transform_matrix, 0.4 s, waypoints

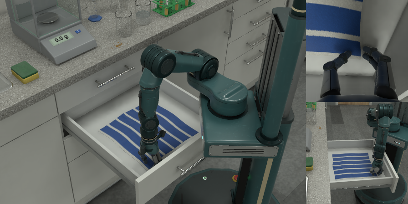R 341 70 631, -2 1 -100, -80 60 2, 24, tips 0 -20 122, 10 19 123, -10 19 123. Camera 307 1174 1853, 2 -77 -64, -100 -2 0
matrix: -0.595 -0.803 -0.018 0.341 -0.803 0.595 0.015 0.070 -0.002 0.023 -1.000 0.631; gripper: 0.024; thumb: 0.000 -0.020 0.122; index: 0.010 0.019 0.123; middle: -0.010 0.019 0.123

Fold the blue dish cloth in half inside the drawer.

matrix: -0.595 -0.803 -0.017 0.340 -0.804 0.595 0.016 0.070 -0.002 0.023 -1.000 0.629; gripper: 0.017; thumb: 0.000 -0.014 0.121; index: 0.010 0.014 0.122; middle: -0.010 0.014 0.122
